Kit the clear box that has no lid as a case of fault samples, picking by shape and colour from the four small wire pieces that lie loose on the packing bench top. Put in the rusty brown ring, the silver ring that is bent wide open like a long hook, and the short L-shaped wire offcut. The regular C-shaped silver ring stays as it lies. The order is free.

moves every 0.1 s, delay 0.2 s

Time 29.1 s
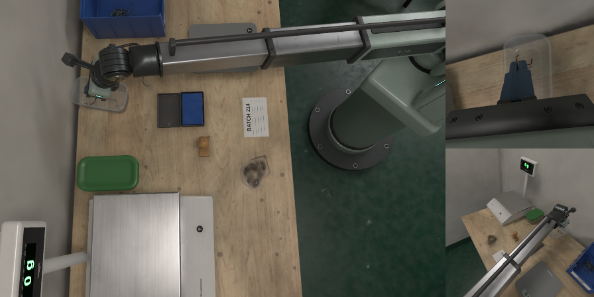C578 R410737346445583504507500600001e466693349

hold
R500500500
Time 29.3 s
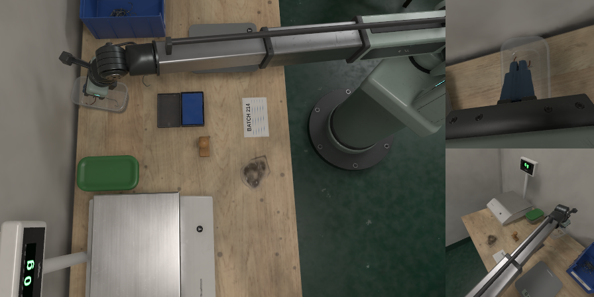C578 R410737347445583504507500600001e466694349

R501499499
R506500499
R512501498
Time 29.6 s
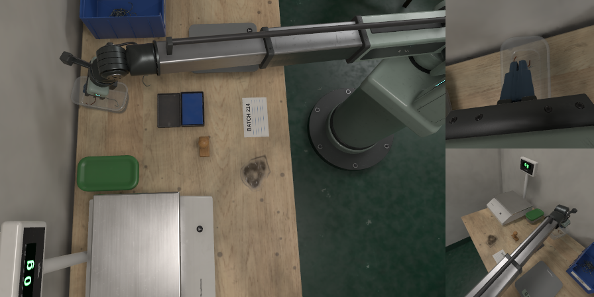C578 R410737347445583504506500600001e466694349

R518507497
R520513497
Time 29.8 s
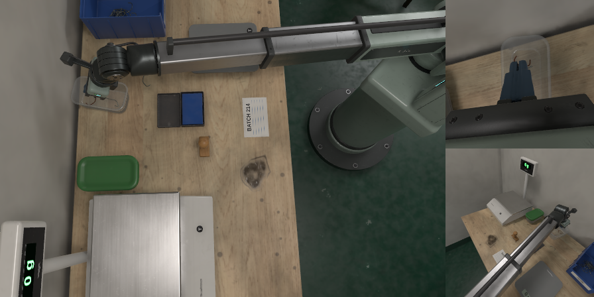C578 R411737346445583504507500600001e468694349

R515523498
R509530499
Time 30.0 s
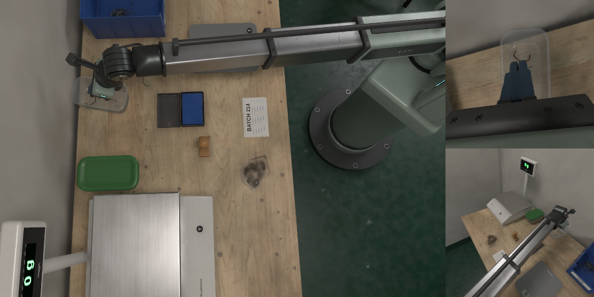C578 R416739346445583504507500600001e473697348

R503532499
R501527500
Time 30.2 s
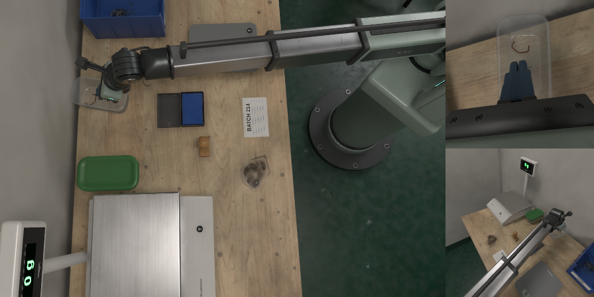C578 R418744345445583504507500600001e475702348

R500517500
R500509500500500500514
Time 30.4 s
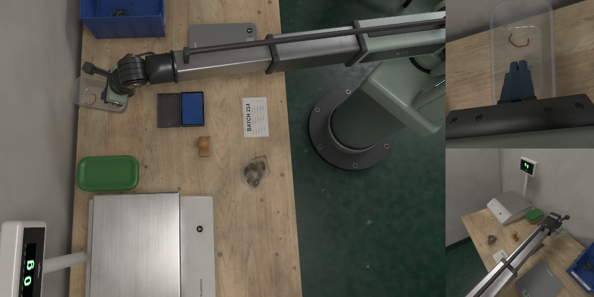C578 R419751345445583504507500600001e475708348

R500504500500500500508
hold
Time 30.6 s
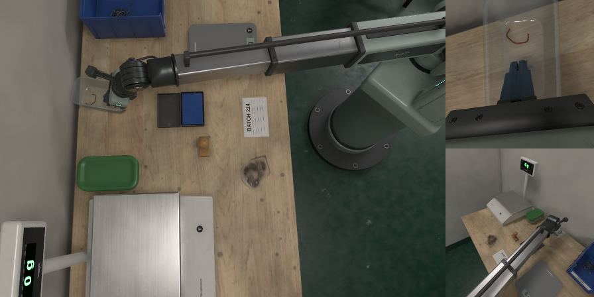C578 R419754345444583504507500600001e475710348

R500500500
hold
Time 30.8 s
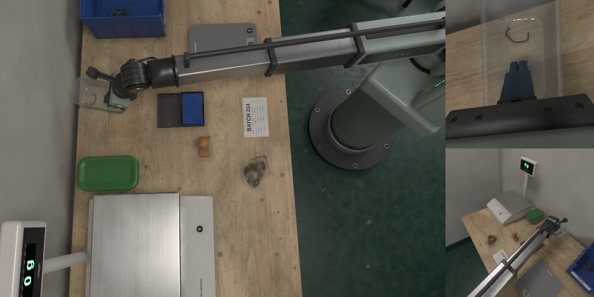C578 R419755345444583504507500600001e475710348

hold
hold
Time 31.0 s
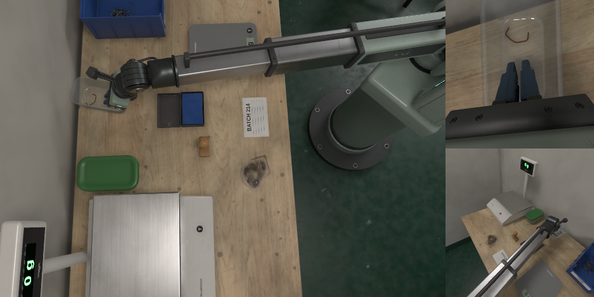C578 R419755345444583504507500600008e475710348

hold
R500496500
R500491500
